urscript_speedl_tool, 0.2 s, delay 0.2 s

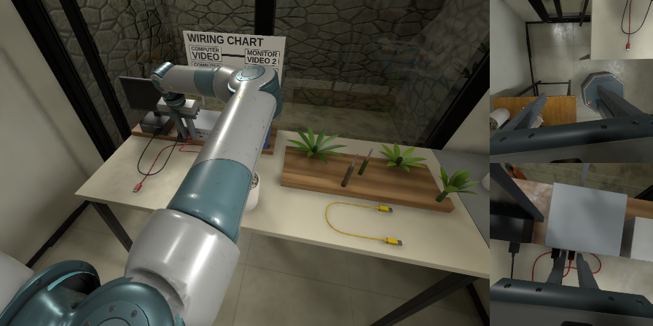R -216 533 724, 5 97 24, 98 0 -21, 26. L -690 311 423, 0 100 0, 100 0 -9, 128. Base. Camera 1397, 0 69 73, 100 0 0

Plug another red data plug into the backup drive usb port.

speedl(in_tool([-0.068, -0.021, -0.069, -0.19, 0.03, 0.78]), a=5) # right
rq_move(204) # right
speedl(in_tool([-0.002, 0.000, -0.001, 0.00, 0.00, 0.00]), a=5) # left
rq_move(0) # left
set_base([0.000, 0.000, 0.00])
